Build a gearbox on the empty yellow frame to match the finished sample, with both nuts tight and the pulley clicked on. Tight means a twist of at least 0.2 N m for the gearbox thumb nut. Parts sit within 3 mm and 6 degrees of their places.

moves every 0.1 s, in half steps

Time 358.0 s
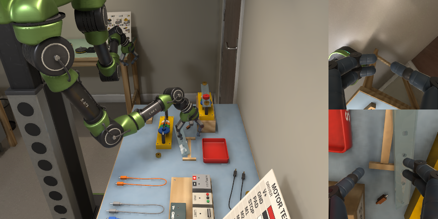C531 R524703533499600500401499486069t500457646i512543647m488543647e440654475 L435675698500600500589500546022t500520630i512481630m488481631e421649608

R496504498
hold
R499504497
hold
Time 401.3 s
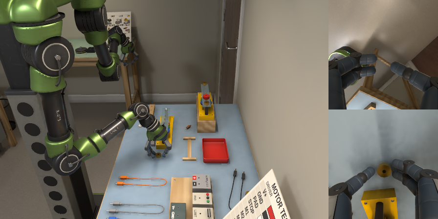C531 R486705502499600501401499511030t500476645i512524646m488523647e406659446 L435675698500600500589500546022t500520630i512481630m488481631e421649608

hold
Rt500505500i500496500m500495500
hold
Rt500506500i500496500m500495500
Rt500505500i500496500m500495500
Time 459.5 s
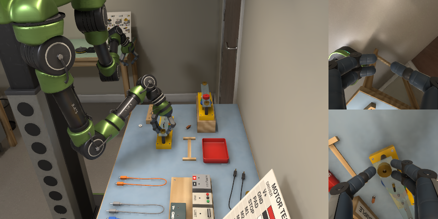C531 R493685520498600502406497535026t500478646i512521647m488521646e424659465 L435675698500600500589500546022t500520630i512481630m488481631e421649608

R499498497503446499500
R499498497503444499500
R498498499503442499500
R498498499503452497500
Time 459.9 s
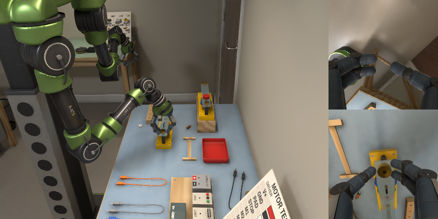C531 R493685520497600502400497501026t500478646i512521647m488521646e421659461 L435675698500600500589500546022t500520630i512481630m488481631e421649608

hold
R497500497501488498500
R499500497
hold
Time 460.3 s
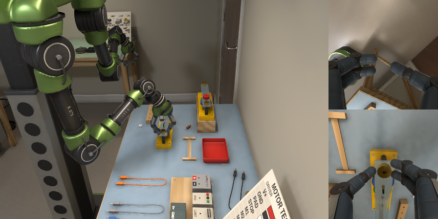C531 R493685520498600503400498492026t500478646i512521647m488521646e419660459 L435675698500600500589500546022t500520630i512481630m488481631e421649608

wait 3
Rt500506499i500494499m500495500
hold
Rt500506500i500494500
Rt500501500i500500501m500499500
Rt500503499i500498499m500497499
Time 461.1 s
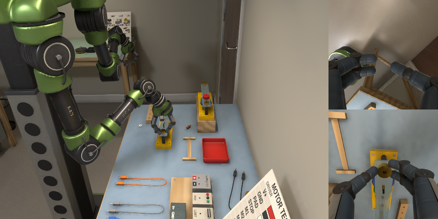C531 R493685520498600503400498493018t500483645i512517647m488518647e420660459 L435675698500600500589500546022t500520630i512481630m488481631e421649608

Rt500506497i500495498m500495498
hold
Rt500507497i500495498m500494498
Rt500507498
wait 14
R498498499500510500500
R498498499500530500500
R498498499499546502500
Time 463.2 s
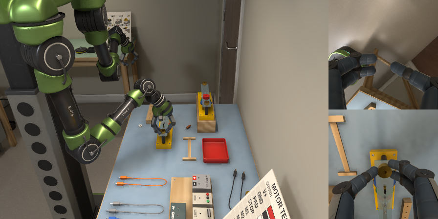C531 R493685520498600503400498503017t500483645i512517646m488518647e420660460 L435675698500600500589500546022t500520630i512481630m488481631e421649608

R498498499497554501500
R498498499497558501500
R498498499497558501500
R498498499498548499500
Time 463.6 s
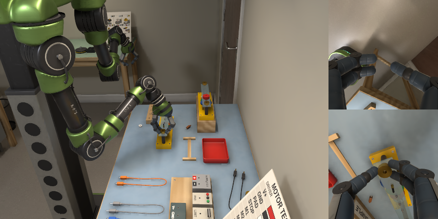C531 R493685520498600502407497536017t500483645i512517646m488518647e423659464 L435675698500600500589500546022t500520630i512481630m488481631e421649608

hold
R500498500500512500500
hold
hold
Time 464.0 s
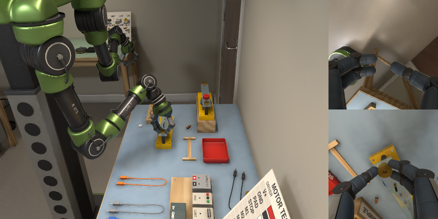C531 R493685520498600502410497544018t500483646i512518647m488519647e424659465 L435675698500600500589500546022t500520630i512481630m488481631e421649608

R498498499t500505498i500496499m500496499
Rt500502500i500499500m500498500
Rt500499500i500501500m500501500
Rt500498500i500502500m500502500
Rt500497500i500503500m500503500
R499500497
Rm500501500
Rt500498500
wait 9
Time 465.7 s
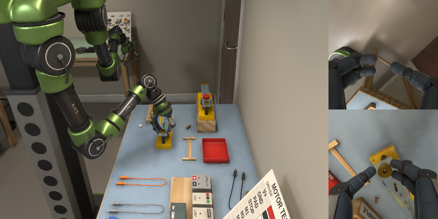C531 R493685520498600502410497543026t500478646i512521647m488521647e424659465 L435675698500600500589500546022t500520630i512481630m488481631e421649608

R498500499500490500500
R498500499501470498500
R498498499501454498500
R499498497503446499500
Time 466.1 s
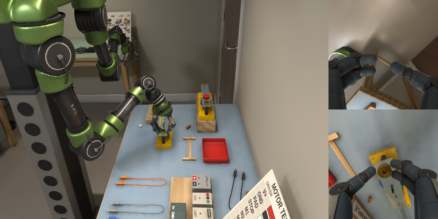C531 R493685520498600502404497526026t500478646i512521647m488521647e423659463 L435675698500600500589500546022t500520630i512481630m488481631e421649608

R499498497503444499500
R499500497503442499500
R498498499503452497500
hold
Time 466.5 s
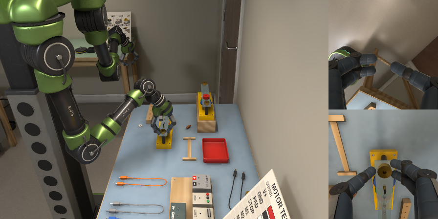C531 R493685520498600503400498495026t500478646i512521647m488521647e420660460 L435675698500600500589500546022t500520630i512481630m488481631e421649608

hold
R499498497500498500500
R501500498
hold
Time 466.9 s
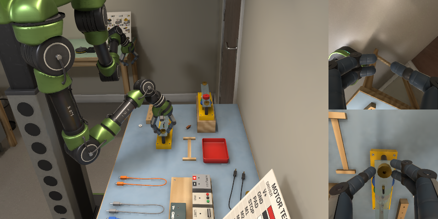C531 R493685520498600503400498493026t500478646i512521647m488521647e419660459 L435675698500600500589500546022t500520630i512481630m488481631e421649608

hold
hold
Rt500505500i500495500m500495500
Rm500494500
Rt500505500i500495500
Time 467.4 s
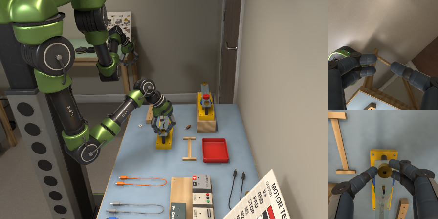C531 R493686520498600503400498493019t500482646i512518647m488519647e420660459 L435675698500600500589500546022t500520630i512481630m488481631e421649608

Rt500506500i500499500m500500499
Rt500503499i500497499m500496499
Rt500506497i500495498m500494498
Rt500506497i500494498m500493498
Rt500507497i500493498m500492498
Ri500494498
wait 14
R498498499500510500500
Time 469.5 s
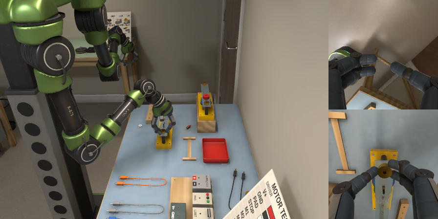C531 R493686520498600503400498493017t500483645i512517647m488518647e420660459 L435675698500600500589500546022t500520630i512481630m488481631e421649608

R498498499500528500500
R498498499498544499500
R498498499497554501500
R498498499497558501500
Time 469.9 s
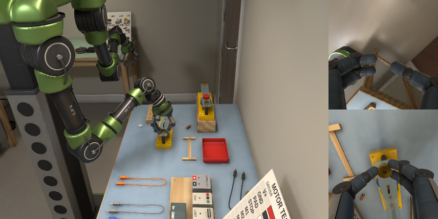C531 R493686520498600503402497519017t500483645i512517647m488518647e421659461 L435675698500600500589500546022t500520630i512481630m488481631e421649608

R498498499499558502500
R500498500498548499500
hold
R500498500500512500500
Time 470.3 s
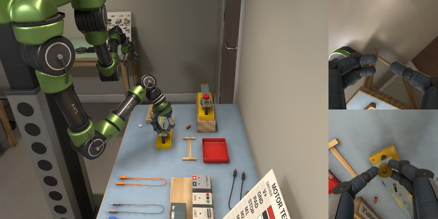C531 R493686520499600502410498543017t500483645i512517647m488518647e424659465 L435675698500600500589500546022t500520630i512481630m488481631e421649608

R500498500500504500500
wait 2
Rt500505499i500495499m500495499
Rt500502500i500498500m500498500
Rt500499500i500501500m500501500
Rt500498500i500502500m500502500
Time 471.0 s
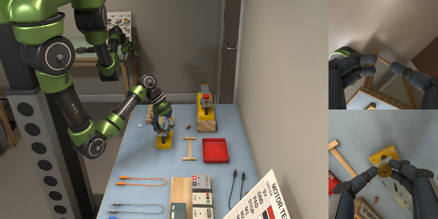C531 R493685520498600502410498544019t500482646i512518647m488519648e424659465 L435675698500600500589500546022t500520630i512481630m488481631e421649608

Rt500497499i500503499m500503499
hold
Rt500498500i500502500m500502500
Ri500501500
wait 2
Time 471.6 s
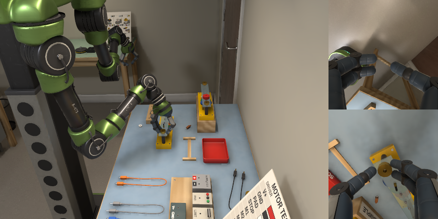C531 R493685520498600502410498543026t500478645i512521647m488521647e424659465 L435675698500600500589500546022t500520630i512481630m488481631e421649608

Rt500499500
Rm500499499
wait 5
R499500497500486500500t500497500i500503500m500503500
R498500499500472500500
R498500499501460498500t500498500i500502500
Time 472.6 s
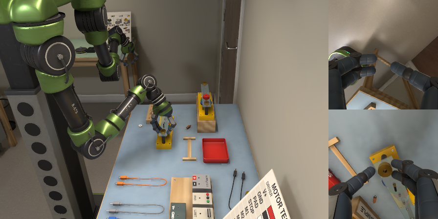C531 R493686520498600502407498537030t500476645i512523647m488523646e424659465 L435675698500600500589500546022t500520630i512481630m488481631e421649608

R498498499501458498500
R498498499501458498500
R498498499501458498500
R496500498501456498500
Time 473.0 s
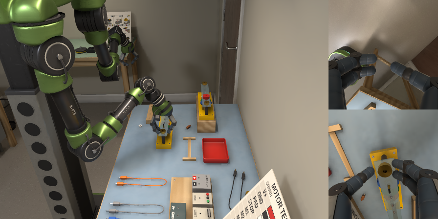C531 R493686520498600502401498512031t500475645i512523647m488524646e421659462 L435675698500600500589500546022t500520630i512481630m488481631e421649608

R496500498501456498500
R499500497500458500500
R499500497500458500500
R499498497501458498500
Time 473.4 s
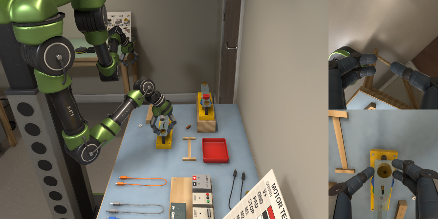C531 R493686520498600501401498486031t500475645i512523647m488524646e419660459 L435675698500600500589500546022t500520630i512481630m488481631e421649608

R498498499501458498500
R498498499501458498500
R498500499498460499500
R496500498500472500500
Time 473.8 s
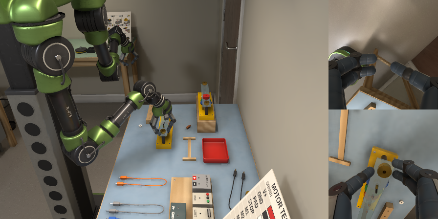C531 R493686520499600500408499462031t500475645i512523647m488524646e418660457 L435675698500600500589500546022t500520630i512481630m488481631e421649608

R499498497
R499498497
R499498497501498498500
hold
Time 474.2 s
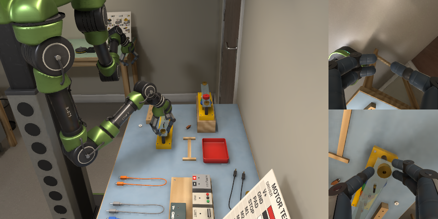C531 R493685520499600500410499456031t500475645i512523647m488524646e418660457 L435675698500600500589500546022t500520630i512481630m488481631e421649608

hold
hold
Rt500505500i500495500m500496500
hold
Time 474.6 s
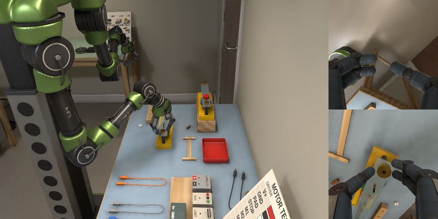C531 R493685520499600500410500456027t500478645i512521647m488522646e417660457 L435675698500600500589500546022t500520630i512481630m488481631e421649608

Rt500505500i500495500m500496500
Rt500505500i500495500m500496500
Rt500505500i500495500m500496500
Rt500500499i500495500m500496500
Rt500502499i500499499m500499499
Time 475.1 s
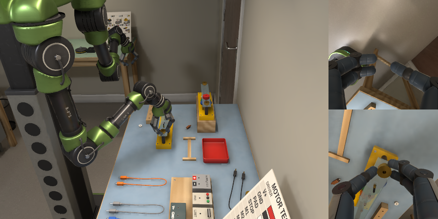C531 R493685520499600500410500456019t500481646i512516647m488518647e417660457 L435675698500600500589500546022t500520630i512481630m488481631e421649608

Rt500506498i500497498m500497499
Rt500510497i500495498m500495498
Rt500510497i500494498m500494498
hold
Ri500494498
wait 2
R498498499500516500500
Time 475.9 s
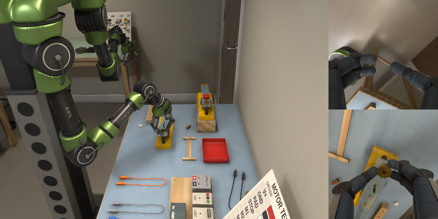C531 R493686520499600500410500456017t500483645i512516646m488518646e417660457 L435675698500600500589500546022t500520630i512481630m488481631e421649608

R499498497500530500500
R499498497500540500500
R499500497500542500500
R498498499500544500500
